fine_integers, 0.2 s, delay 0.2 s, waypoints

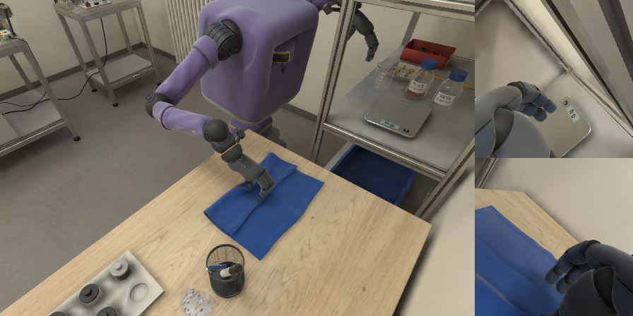R 465 -529 937, 24 0 -97, 97 -2 24, 37, tips 17 14 106, 26 67 106, 7 67 106. L 469 -47 1175, 0 0 -100, -100 0 0, 83, tips 17 11 104, 26 -92 107, 7 -92 107. Camera 771 -931 1553, -49 52 -70, 74 67 -3
46550,-52937,93679,21151,20747,2583,3743,1702,1357,10585,2632,6660,10628,718,6660,10628,46944,-4668,117538,22226,-22194,-49,8260,1680,1079,10424,2632,-9182,10654,718,-9182,10654

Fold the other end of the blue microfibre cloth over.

47959,-55413,94112,21154,20756,2570,3734,1705,1372,10586,2632,6793,10630,718,6694,10672,46977,-4673,117576,22226,-22194,-27,8260,1680,1079,10424,2632,-9182,10654,718,-9182,10654
